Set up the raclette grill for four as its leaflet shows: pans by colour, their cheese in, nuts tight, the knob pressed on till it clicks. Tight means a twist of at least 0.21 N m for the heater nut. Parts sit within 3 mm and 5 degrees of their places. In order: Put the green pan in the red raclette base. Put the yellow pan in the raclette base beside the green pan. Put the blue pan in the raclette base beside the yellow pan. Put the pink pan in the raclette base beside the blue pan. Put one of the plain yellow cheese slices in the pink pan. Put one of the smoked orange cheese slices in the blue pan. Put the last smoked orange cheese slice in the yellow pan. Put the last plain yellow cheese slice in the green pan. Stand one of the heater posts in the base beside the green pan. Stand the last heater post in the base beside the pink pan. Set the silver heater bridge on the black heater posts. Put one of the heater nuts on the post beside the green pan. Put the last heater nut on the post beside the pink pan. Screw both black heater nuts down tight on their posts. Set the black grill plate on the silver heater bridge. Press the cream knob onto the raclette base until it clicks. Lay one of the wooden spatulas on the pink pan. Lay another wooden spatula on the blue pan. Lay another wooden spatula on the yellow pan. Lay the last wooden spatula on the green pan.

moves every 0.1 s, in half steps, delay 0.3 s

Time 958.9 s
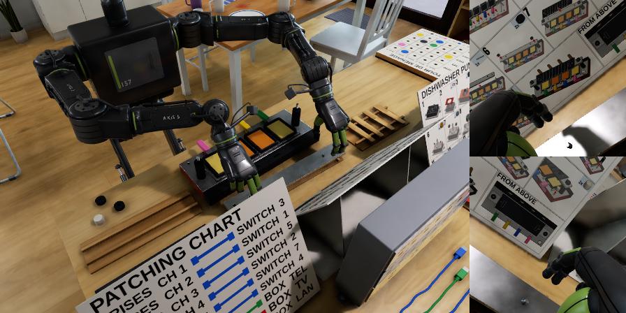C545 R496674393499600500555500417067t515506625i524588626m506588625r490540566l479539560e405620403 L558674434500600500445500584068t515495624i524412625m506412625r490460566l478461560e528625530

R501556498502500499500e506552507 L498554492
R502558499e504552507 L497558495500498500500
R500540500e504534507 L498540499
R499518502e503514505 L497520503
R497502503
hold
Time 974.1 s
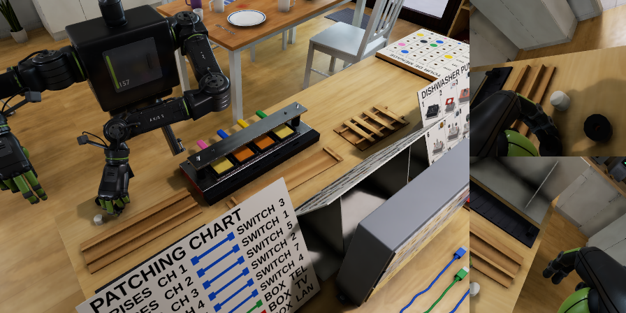C545 R372644373500600500554500416068t515505624i524588625m506588625r490540566l478539560e292620421 L404688391500600500514500599021t515473624i523437625m506435625r491459561l480460555e476636452

R514528521500474500500t500503500l501500500 L509468510500498500500
R518536528500466500500t500507500i500496500m500497500l501500500 L538454527500486500500
R521538532500462500500t500502500i500498500m500498500 L568446544498474501500r500499499l500499499
R521540532500460500500t500506500i500496500m500497500 L574452546498468501500
R521538532500460500500t500501500i500498500 L567462542500466500500t500487496i499505498m500507497r500499499l500499499e538478517
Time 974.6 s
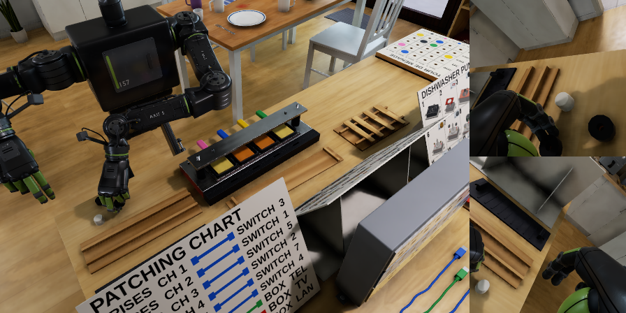C545 R374649376500600501565500424062t515508624i524586625m506586625r490540566l479539559e291620422 L405684392500600500513500599021t515472624i524438625m506435625r490459557l479460552e477635452

R520540528499462498500t500505500i500497500m500497500 L565462541502464499500t500485496i499506498m500508497r500499499e533474516
R517540526499462498500t500499500i500499500m500500501 L567460542502466499500e536474519
R518538530500462500500t500504500i500497500m500498500 L571460543502466499500t501485496i499506498
R523536531500462500500t500499500i500499500m499500500 L574458545502466499500
R525534531500462500500t500505499i500497500m500497499 L576456544500466500500e539476529
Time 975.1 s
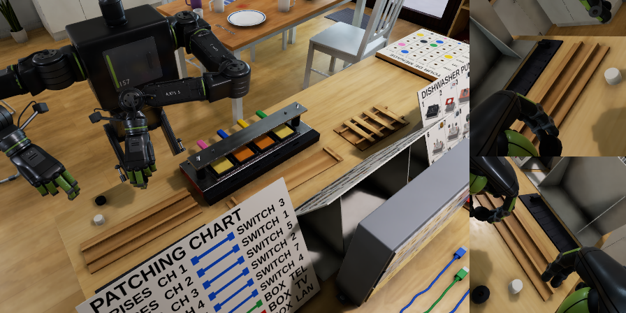C545 R380660383500600500588500452052t515514624i524581625m506582625r490540566l479539559e289620424 L424673403500600500482500598021t515472624i524438625m506435625r490458556l478458551e490629458

R522536529500460500500t500501500m500496500e506498490 L580458543500466500500e542452534
R522536527499462498500t500506500i500497500m500497500e514506482 L578460543502466499500e541432539
R520538528500462500500t500501500m500497500 L576462546502466499500e538432544
R517534524500464500500t500505500i500497500 L572470545502466499500e533436545
R514528521500470500500t500498500i500499500 L570480544502466499500e529440546
